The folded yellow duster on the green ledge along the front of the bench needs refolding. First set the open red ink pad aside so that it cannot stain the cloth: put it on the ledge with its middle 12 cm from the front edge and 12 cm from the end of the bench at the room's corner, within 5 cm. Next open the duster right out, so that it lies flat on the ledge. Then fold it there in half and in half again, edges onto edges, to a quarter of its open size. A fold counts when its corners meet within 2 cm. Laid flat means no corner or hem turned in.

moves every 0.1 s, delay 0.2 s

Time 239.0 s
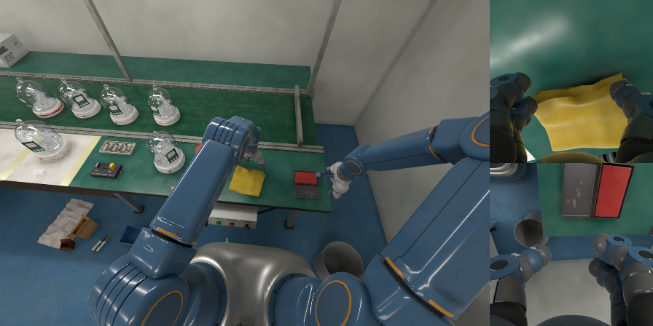C555 R584666339502598517510483598040t500468616i515530618m485531618e591547290 L508695386503599510590502457078t500551616i515450617m485451617e490588327

L500506500
L500513499
L500516498
L500515499500500499500
L500513499
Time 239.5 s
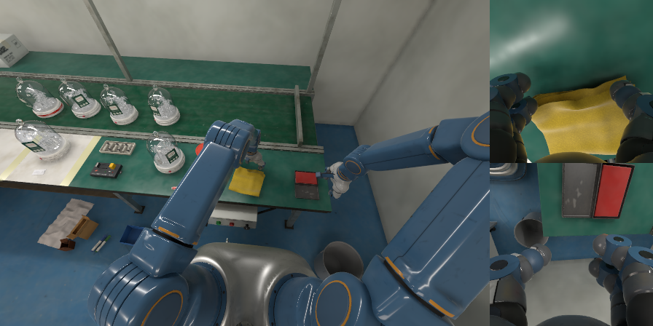C555 R584666339502598517510483598040t500468616i515530618m485531618e591547290 L508700386503599510590502457078t500551616i515450617m485451617e490592327

L500509499
hold
hold
L500501499
L500501500500500501500
hold
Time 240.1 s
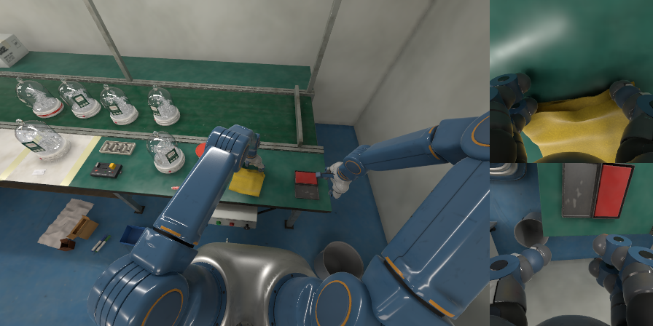C555 R584666339502598517510483598040t500468616i515530618m485531618e591547290 L508704386504599510590501457078t500551616i515450617m484450617e489596327

hold
L499501499
hold
hold
L501501499t500503500i500497500m500497501
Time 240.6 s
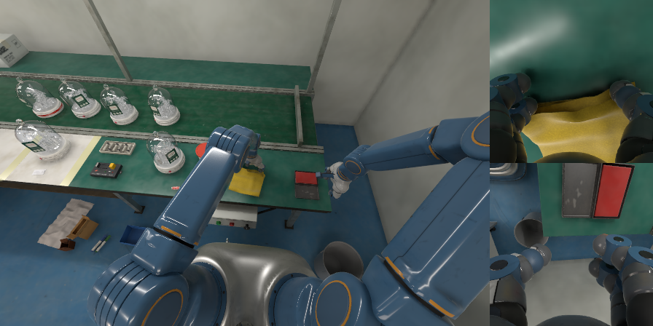C555 R584666339502598517510483598040t500468616i515530618m485531618e591547290 L508704386503599510590502457078t500551616i515450617m485450617e490596327

Lt500506499i500495500m500493500
L502501498t500507499i500495500m500493500
L502501498t500507499m500493500
Lm500494500
L501501499t500501500
Lt500499501
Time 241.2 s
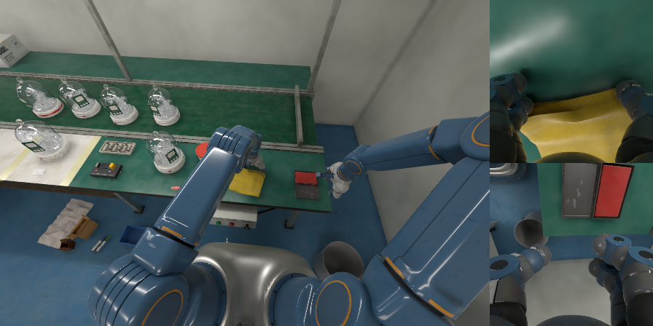C555 R584666339502598517510483598040t500468616i515530618m485531618e591547290 L509704385503599510590502457091t500558615i515446617m485444617e491596326

Lt500498501
Lt500498501m500499500
Li500501500m500499500
Lt500496500i500503500m500502500
Lt500493501i500505501m500505501
L499500500t500491501i500507501m500507501
L500499499501500503500i500505500
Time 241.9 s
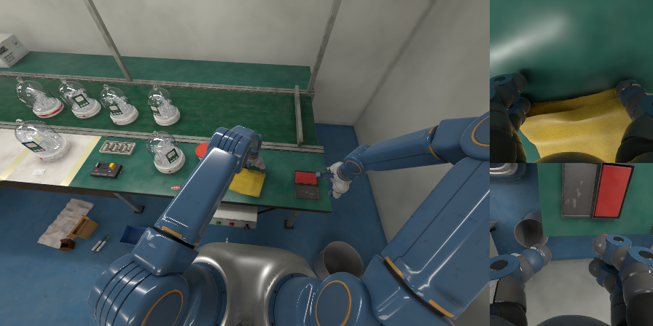C555 R584666339502598517510483598040t500468616i515530618m485531618e591547290 L509704385503599510590502457089t500556616i515447617m485442617e491596327

L500497499503499507500t500496500i500503500m500504500
L500496499504499508500
L500494499503499507500t500506499i500493500m500498499
L500491500502500503500t500508499
L500493500
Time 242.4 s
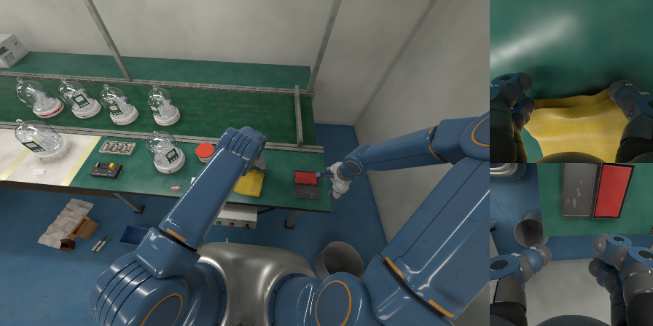C555 R584666339502598517510483598040t500468616i515530618m485531618e591547290 L509702385493599514590512458079t500551616i515451618m485448618e497595323

L500496500t500503500
Lm500499500
hold
L500498500
L500495499499500499500
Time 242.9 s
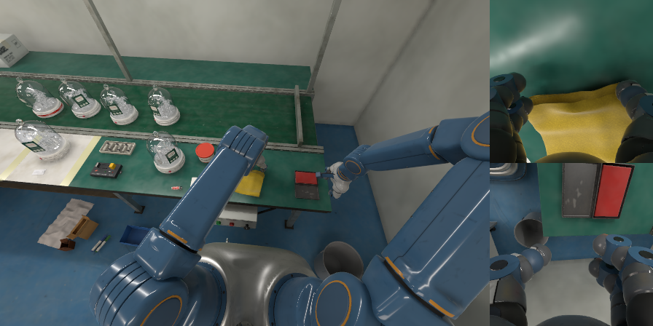C555 R584666339502598517510483598040t500468616i515530618m485531618e591547290 L509700385493599515590513458089t500557616i515445618m485445617e497593323

L498488500498500497500
L494481501497500494500
L491479499497501493500
L487480498498501495500
L489485498499500497500
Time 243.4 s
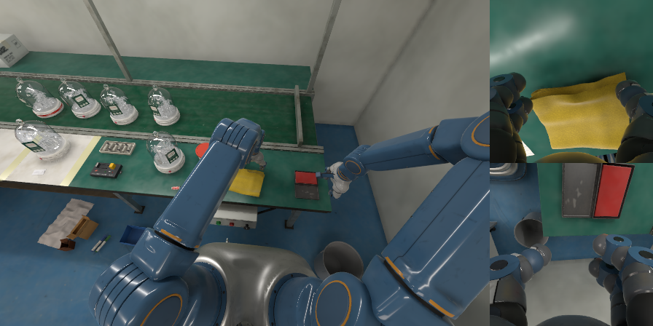C555 R584666339502598517510483598040t500468616i515530618m485531618e592547290 L507693385501599512590504457089t500557616i515445618m485445617e491585325

L493492499499500499500
L497496500
hold
L499499499
hold
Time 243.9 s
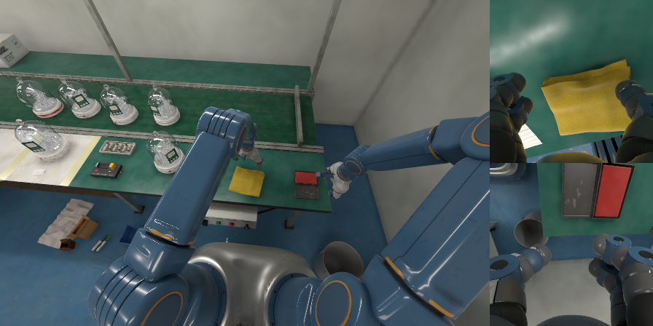C555 R584666339502598517510483598040t500468616i515530618m485531618e591547289 L504689384503599510590502457089t500557616i515445618m485445617e488580326

hold
L497496497500504500500
L492490493500509501500
L485483488501515502500
L480477483501520503500
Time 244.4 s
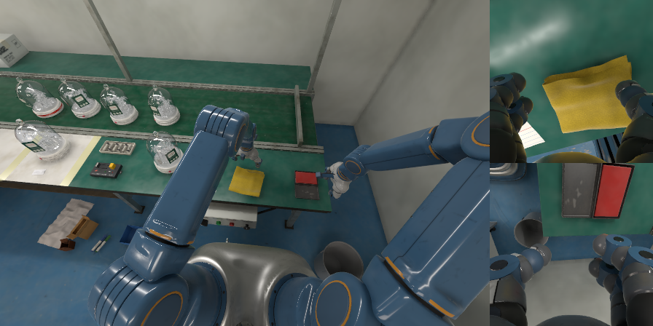C555 R584666339502598517510483598040t500468616i515530618m485531618e591547289 L502687383503599510587502451089t500557616i515445618m485445617e486576326

L475476481501523504500
L471478479501525504500
L468481478501526504500
L466482478502526504500
L465483478502525504500
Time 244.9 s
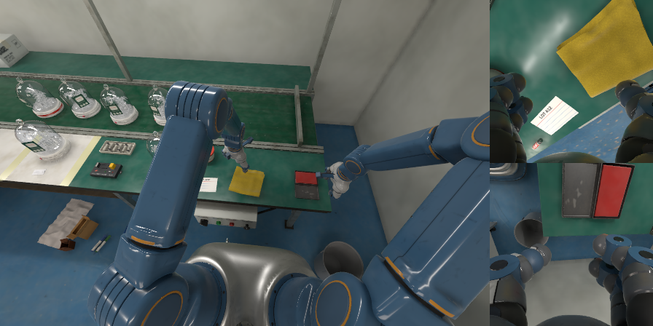C555 R584666339502598517510483598040t500468616i515530618m485531618e591547290 L487675372501599512557509419089t500557616i515445618m485445617e475558322

L464484478502525504500
L464485478502525503500
L466486479502523503500
L470487481501520503500
L475489484501517503500
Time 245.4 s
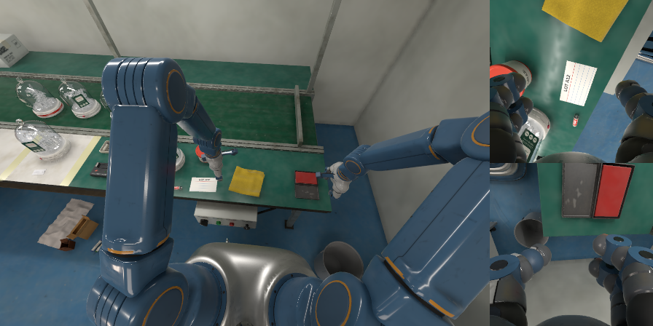C555 R584666339502598517510483598040t500468616i515530618m485531618e592547290 L468667361501599516513516402089t500557616i515445618m485445617e459544316

L481492489501513502500
L487495492500509501500
L493497495500505501500
hold
L500499500
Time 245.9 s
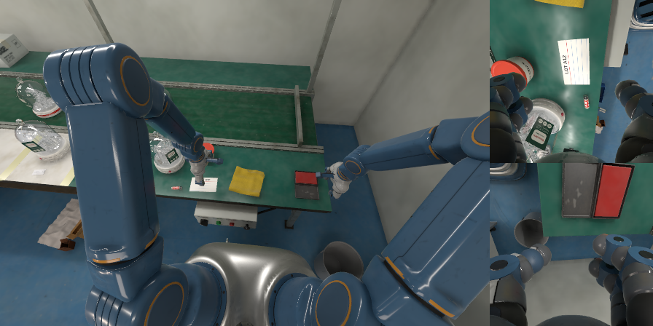C555 R584666339502598517510483598040t500468616i515530618m485531618e592547290 L459663355502598517490517402089t500557616i515445618m485445617e451540312

L500499500500500500500
hold
hold
hold
hold
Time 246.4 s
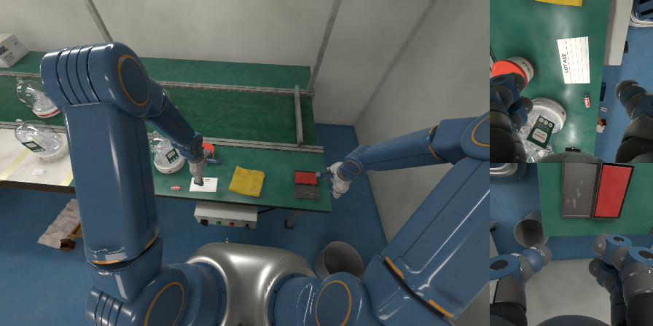C555 R584666339502598517510483598040t500468616i515530618m485531618e592547290 L459662355502598517489518402089t500557616i515445618m485445617e451539312

hold
hold
hold
hold
hold
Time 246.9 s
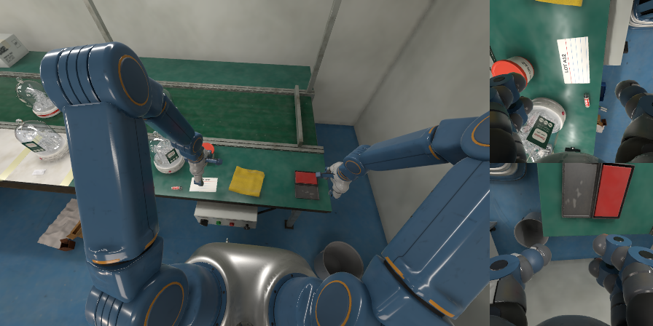C555 R584666339502598517510483598040t500468616i515530618m485531618e592547290 L459662355502598517489517402089t500557616i515445618m485445617e451539312

hold
hold
hold
hold
hold
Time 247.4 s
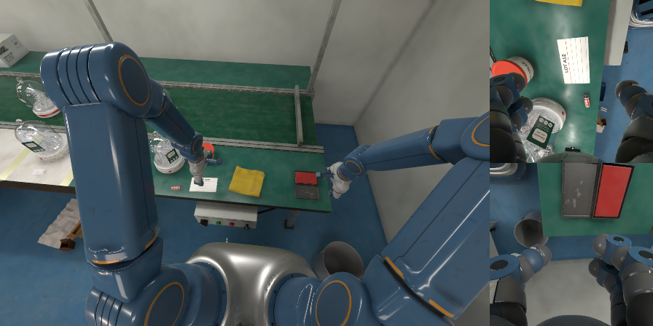C555 R584666339502598517510483598040t500468616i515530618m485531618e591547290 L459662355502598517489517402089t500557616i515445618m485445617e451539312

done
